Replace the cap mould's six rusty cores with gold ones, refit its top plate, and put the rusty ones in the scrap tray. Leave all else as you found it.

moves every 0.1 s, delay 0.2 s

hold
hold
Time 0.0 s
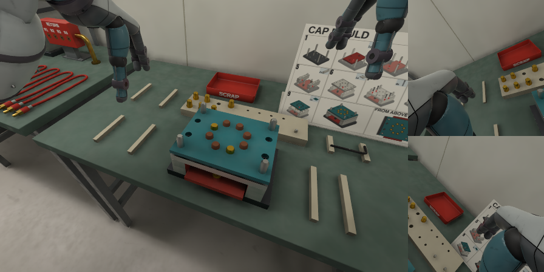C545 R572532339500600500508500600119t521487652i530630654m506630655e649549270 L460548347500600500493500400119t521514652i530370654m506370654e369564301

Li501500500m501500500
Li503500500m502500500
Li503500500m503500500
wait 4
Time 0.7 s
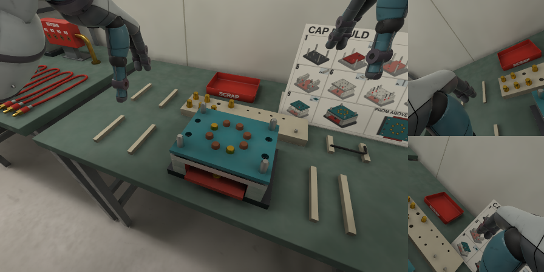C545 R572532339500600500508500600119t521487652i530630654m506630655e649549270 L460548347500600500493500400119t521514652i533371654m509370654e369564301

hold
hold
Ri501500500m501500500
Ri503500500m502500500
Rm503500500
Ri502501500
hold
Ri501500500
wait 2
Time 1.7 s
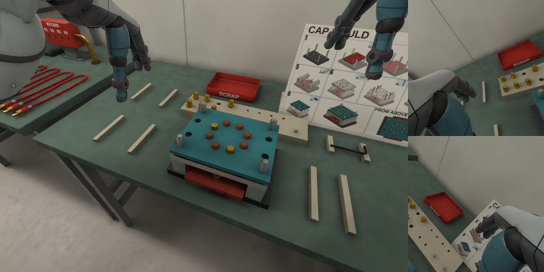C545 R572532339500600500508500600119t521486652i534630654m509630655e649549270 L460548347500600500493500400119t521514652i533371654m509370654e369564301

B497502494
B489507479
B480515461
B473520447
B470522443
B472520449
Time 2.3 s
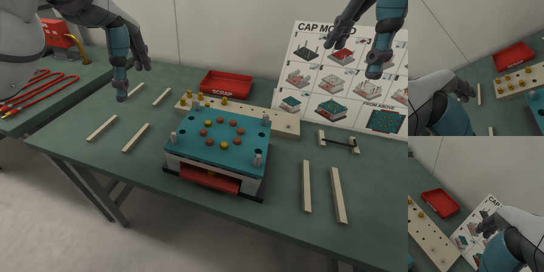C545 R572533339500600499508501600119t521486652i534630654m509630655e649548269 L460549347500600499492499400119t521514652i533371654m509370654e369564300

B480514463
B491506482
hold
hold
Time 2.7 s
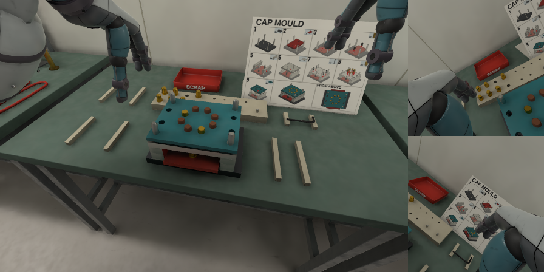C544 R572532339500600500508500600119t521486652i534630654m509630655e650549270 L460548347500600500493500400119t521514652i533371654m509370654e370564303

hold
hold
hold
hold
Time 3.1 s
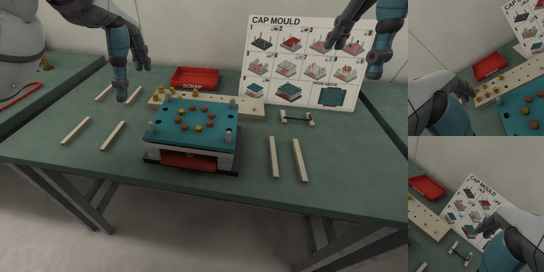C545 R572533339500600500508500600119t521486652i534630654m509630655e649549269 L460548347500600500493500400119t521514652i533371654m509370654e369564301

hold
R492504499500501501500e502495498 L500504500500500498500e494500495
R482509497500502503500e503490497 L499507499500500496500e488500489
R470515495501504505500e504485496 L497509499499500495500e485500486
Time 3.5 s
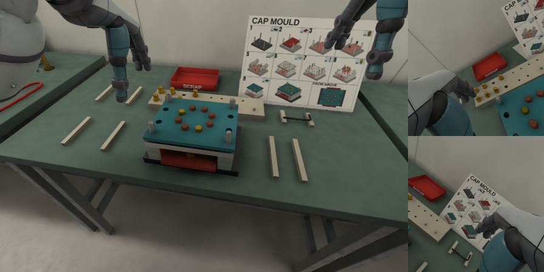C545 R572532339500600500508500600119t521486652i534630654m509630655e649549270 L460548347500600500493500400119t521514652i533371654m509370654e369564301

R461521494501505507500e503481497 L497510500499501494500e483500484
R455525494501505508500e500481502 L498513500499501493500e479499479
R453526494501506508500e492492512 L498516499499501492500e476498475
R451526494501506508500 L498517500499500491500e478503475
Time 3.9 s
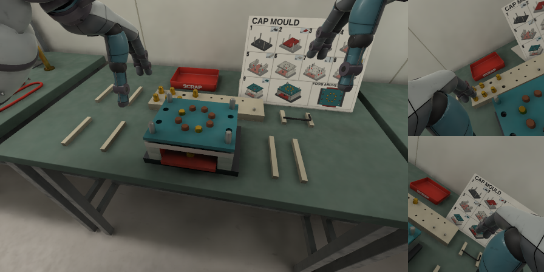C545 R561538337494600501513500599119t521486652i534630654m509630655e651543269 L459552347506600499492499400119t521514652i533371654m509370654e364564297

R452529494501506508500 L498517501499500491500
R457534495501505508500 L499514501500501492500
R464537496501505508500 L500512500500501494500
R475532497501504507500 L499510499500500495500
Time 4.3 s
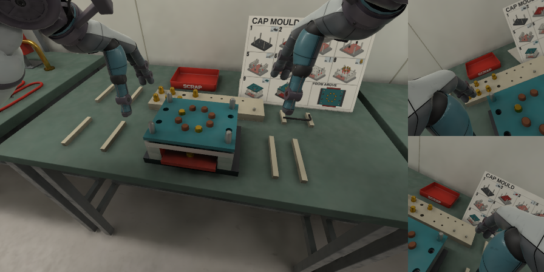C545 R543548336485599503520500598119t521486652i534630654m509630655e645544277 L459557347516599497491499400119t521514652i533371654m509370654e356565288

R485523498501503505500 L499509499499500495500
R493512499 L499506499
hold
hold
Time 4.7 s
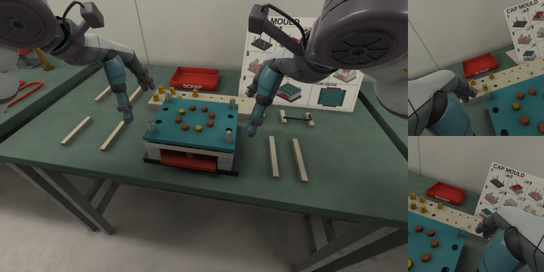C545 R529562334475597506527501596119t521486652i534630654m509630655e640552281 L459563347525597496490499400119t521514652i533371654m509370654e352569282

hold
R499507500499500498500t500503501i500494501m500497500 L502507500501500502500t500497501i501506501m500503500
R497514501499500495500t500506501i500490501m500493500 L504514499501500504500t500494501i501510501m500507500
R494523501498500492500t500509501i500489500m500490500 L507522500502500507500t500491501i500511500m500510500
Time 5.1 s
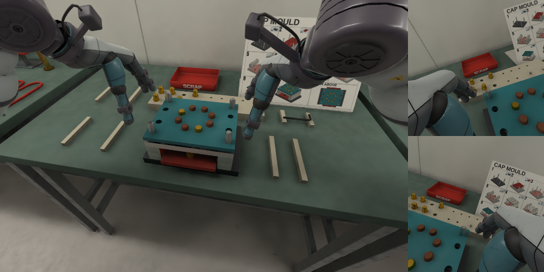C545 R528564334474596506527501596119t521486652i534629654m509630655e640553281 L459563347526597496490499400119t521514652i533371654m509370654e352569281

R493526501498500491500t500510500i500490500m500490500e489495513 L508527500502500509500t500490500i500510500m500511500
R494525500499500492500t500510500i500490500m500490500e493487510 L507525500502500508500t500490500i500509500m500510500
R497518500500500495500t500510500i500490500m500490500e496490505 L505518500501500505500t500490500i500510500m500510500
R495510500500500498500t500511500i500495500m500489500 L505510498t500489500i500505500m500510500
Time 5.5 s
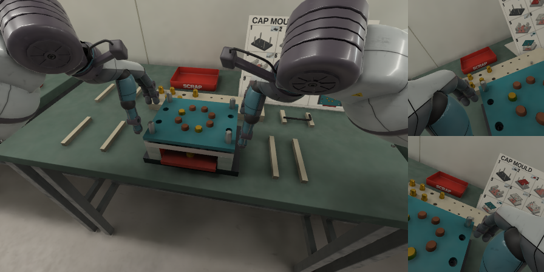C545 R526573334485599503528501596098t522498653i534614655m509618654e636553285 L462573347516599499490500400098t522502653i534386655m509382654e354572282

R493503501t500505500i500495500m500495500 L507504497t500495500i500505500m500505500
R489501500t500505500i500496500m500495500e491491509 L510501496t500495500i500504500m500505500
R486500500t500504500m500496500e490483511 L514500494500501500500t500496500m500504500
R484500499t502500500i502499500m500499500e490486511 L515500493t502499500i502501500m500501500
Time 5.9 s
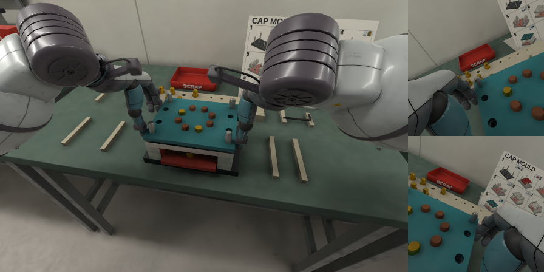C545 R524577335488599504528500596078t521508653i532607654m509608654e634551288 L463577346513599499491501400078t520492653i533393655m509393654e356574284

R483500499t505500501i504498501 L516501493
R484500499t507500501i506496501m500501500 L516501494t508501501i506504501m500499500
R486500499500497501500m501499500 Lm501500500
R487500500
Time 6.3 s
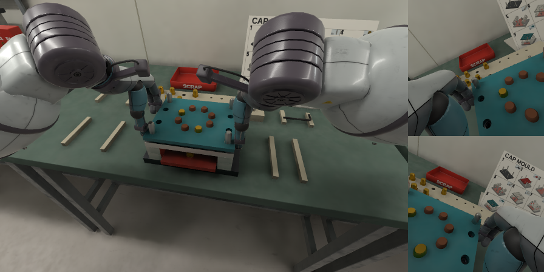C545 R522577334489599504531500595075t511513652i525610654m508606654e632546291 L465577345512599500493501400075t511488652i526390654m508394654e358574287

R488499500 L513500496
R488497500501495503500 L513498496500505497500
R489496500501495505500 L512497496499505495500
R490494500502495509500 L511495495499504491500
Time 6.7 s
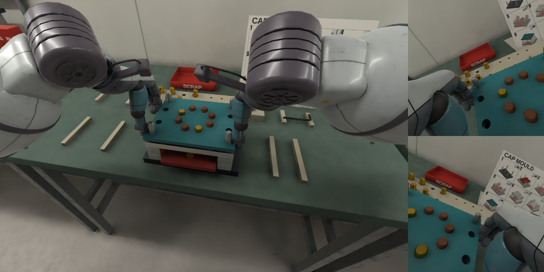C545 R521577334489599503532500595074t510513652i525610654m508606654e631546292 L466576345512599500494501400075t510487652i525390654m508394654e359574287

R490492499503495512500 L510493496499504488500
R491491498503495513500 L510492496498505487500
R490490499503495513500 L510491497498505487500
R490488500503495511500 L511490496499505489500
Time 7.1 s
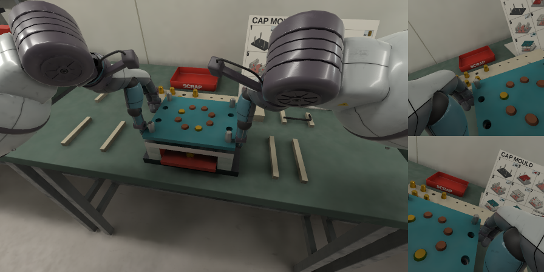C545 R522575334478597506532501595074t510513652i525610654m508606655e635548287 L465575345523597498494499400075t510487652i525390654m508394654e356575283

R490486500502495508500 L511488496500505491500
R489484499502495505500 L512486495
R487483499 L512485496
R487483499501495502500 L512484496
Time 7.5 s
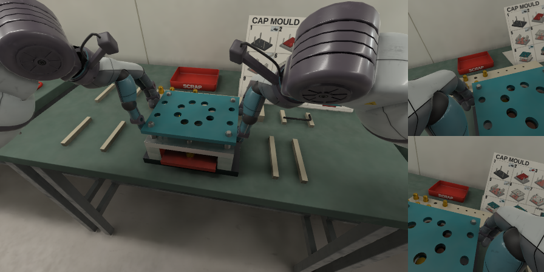C545 R522571334467594508532503595074t510513652i525610654m508606655e640550281 L465570345534594497494499400075t510487652i525390654m508394654e353576279

R487484499 L512485496
R488490499 L513490496
R488495499 L513496495
hold
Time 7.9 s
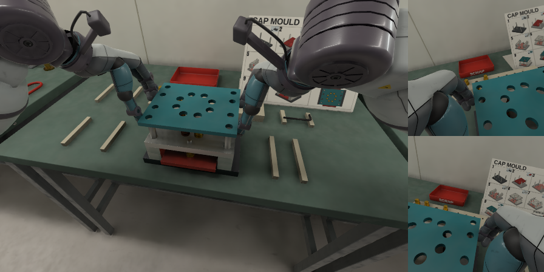C545 R522565334467594509532502595074t510513652i525610654m508606655e640547282 L465564345534594497494499400075t509487652i525390654m508394654e354574281

hold
R480498501 L505499497
R471498503 L495499498
R456499505 L480499500e482492478
R444499507 L469499501499504498500e474488468
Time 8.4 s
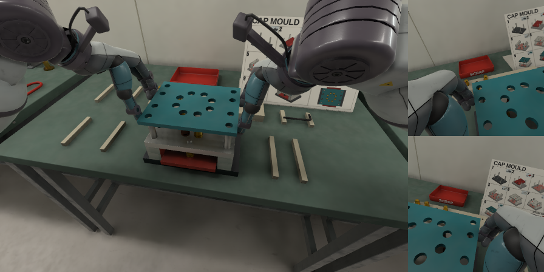C545 R521564334467594509532503595074t510513652i525610654m508606655e639546283 L464564345534594497494499400075t509487652i525390654m508394654e353573281

R432501507 L455499504
R423502508501496502500 L448501506
R425500508 L449502506
R430499507 L455501504m500501500
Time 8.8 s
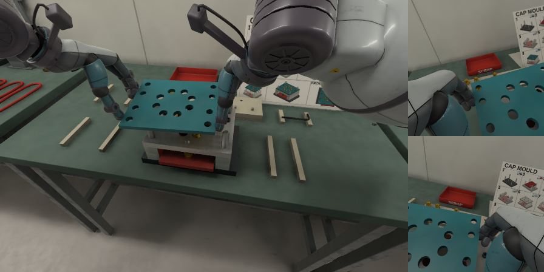C545 R508563337466594507530504595079t503511651i525614654m508606654e623546298 L452563347534594496494498400075t515489653i526392654m509395654e341567268

R434499507 L456498504500504498500
R433498507 L455498504
R433501508501496502500 L454502504
R435506508 L456509503
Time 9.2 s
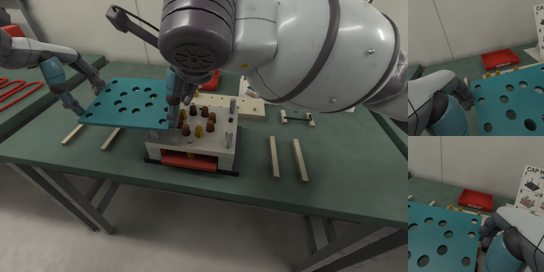C545 R480564341467594506530504595078t507510652i526612654m509605654e601545312 L425564351534594495494497400074t510487652i525390654m509394654e332557249

R443519507 L465519503
R452530505e466502508 L474529502
R458536504e474497506 L480535502
R460535504e473503505 L482535502
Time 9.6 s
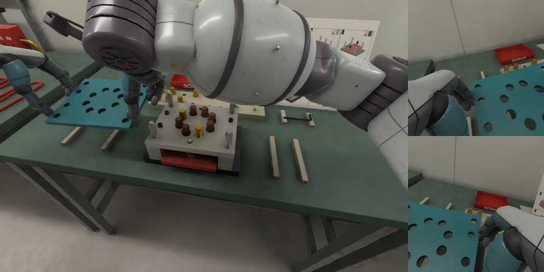C545 R459568345467594506530504595078t507510652i526611654m509605654e580545320 L403568354534594494494496400075t511487652i525390654m508394654e327541233

R460535503500496500500 L484537501501504500500
R460535503500496496500 L487538501501504504500
R466531502499496491500 L496534499502504509500
R474525501499496487500 L506527497503505513500
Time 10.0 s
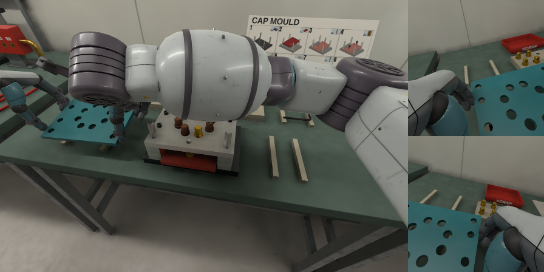C545 R446583347468594506530504595078t507510652i526611654m509605654e570546322 L390583356533594495494496400075t511487652i525389654m508394654e325528227

R482515500499496488500 L513516496503505512500
R487508499499496491500 L515509497502505509500
R494504500 L508510500501505504500
R502503500 L499510504
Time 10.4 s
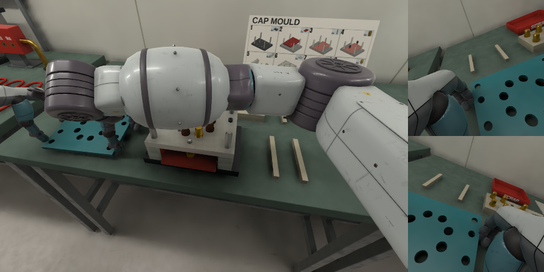C545 R440595348484599502531503595078t508510652i525612654m509605654e555546324 L384593357516599497496498400076t513488652i525389654m508394654e325531229

R509500500 L493507506
R513497499 L490501505i505505500
R515498499 L488500503
R514500499 L487500503
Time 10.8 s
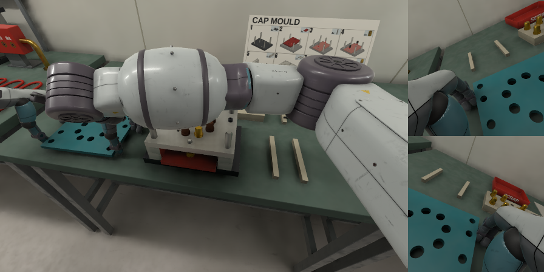C545 R442596348488599501529502596076t515510653i530608655m509604654e557545323 L383596358512599497494498400076t517490653i530392655m509395654e326535229

R509500500 L492500503t500499500
Rt501502500i500499500m500499500 Li500501500m500501500
Rt501500500i500501500 L499500500
Rt501500500i500500499 Lt500499500
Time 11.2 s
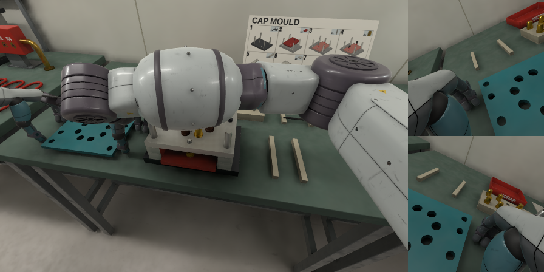C545 R448596347488599502527501596073t521511653i533604655m509605654e562544323 L378596360513599498491499400074t521490653i533396655m509395654e325533229

R500498500i500501500 L500498500i500502500m500502500
R501490500t500504500i500498500m500498500e500486501 L500491500t500495500i500505500m500505500
R501479500500499499500t500510499i500496500m500495499e501470501 L498480501t500492500i500508500m500508500
R502463500t500515499i500493500m500493499e502464500 L498464501501502500500t500490500i500510500m500510500
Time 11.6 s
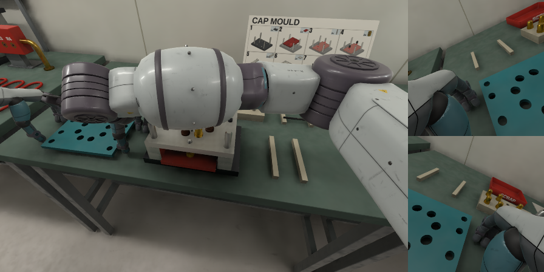C545 R448596347488599502527501596072t522511653i533604654m509604654e562544323 L378596360513599498491499400072t521489653i533397655m509396655e325533229

R502451499500498499500t500497500i500501500m500502500e503461499 L499452500502504501500t500489500i500510500m500510500
R502446500501497499500e504450497 L500446499502505501500t500490500i500511500m500511500
R502446501501496498500e503449495 L502446499501505501500t500491500i500511500m500511500
R507451500501496498500e509461494 L507451497501505501500t500490500i500510500m500511500
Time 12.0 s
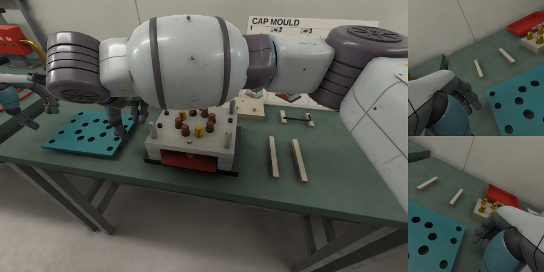C545 R449582347489599502526501597058t522522653i533600655m509599654e563531323 L377583361512599499489500401050t521478653i533408655m509408655e326531229

R516461497501496499500e518475494 L515461495501505500500t500490500i500505500m500505500e501522511
R533476495501496499500 L531477493501505500500t500496500i500503500m500503500e503523516
R547487494501497499500 L545490491501505501500t500496500e504527519
R555496493501497498500 L554499488501505501500t500498499i500503499m500503499e506531522
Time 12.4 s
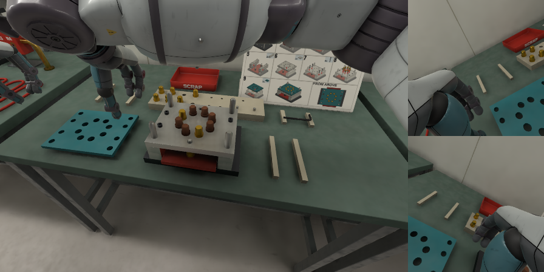C545 R452562347491600504520498598070t522513653i533603655m509603654e567514321 L380562359511599500482503402025t522466653i533420655m509420655e326536231

R556497493501496498500 L555501488501505501500t500499500i500501500m500501500e507531524
R555496492501496498500 L555500488502506501500t500499500
R555497492501496498500 L555500488501506501500
R556496492501496498500 L555499489501506501500
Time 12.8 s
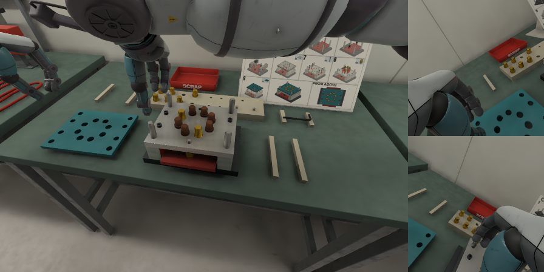C545 R473558344492600506515496599070t522513653i533603655m509603654e588512315 L400560354510599502475505403020t522462653i533423654m509422654e328547239

R557497492500496498500 L554499491501506501500
R556498492500496498500 L555499490501506501500
R555498493501496498500e554506464 L555499489501505500500
R555498494501497499500e553506459 L555498488502505500500
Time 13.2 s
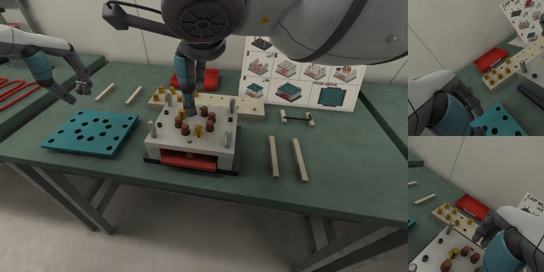C545 R496556340494600507509493599070t522513653i533603655m509603654e613514304 L423559350509600504466507406020t522462653i533422655m509422655e334559254

R555498494501497499500e550509456 L554498487502506501500
R555498493501496498500e549517454 L554498487501506501500
R556497493501496498500e548516449 L554499488501506501500
R555497492501496498500e544511445 L554500487501506501500
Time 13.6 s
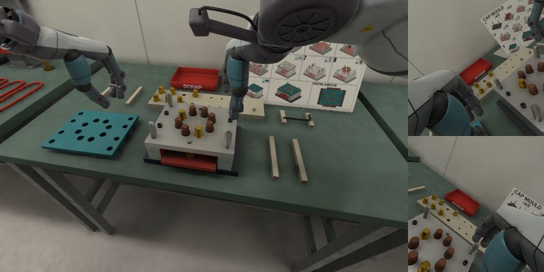C545 R519556337496600509503491600070t522513653i533603655m509603654e635518287 L446559345508599506459509409020t522462653i533422655m509422655e345568271

R554497491501496499500 L555501485502506501500
R553497491501496499500 L555499486502505500500
R551499492501497499500 L553502487502505500500
R541499494501498499500 L543510491501505501500
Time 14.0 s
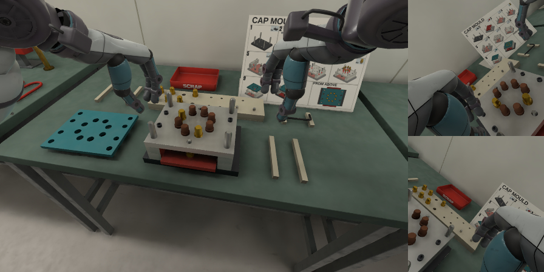C545 R542554333498599511497489599070t522513653i533603655m509603654e653523264 L468559339507599508452511413020t522462653i533422655m509422655e359572288

R528499497500498499500 L530519494501505501500
R513500499 L514524497501504500500
R503500500 L503523499
L498515500
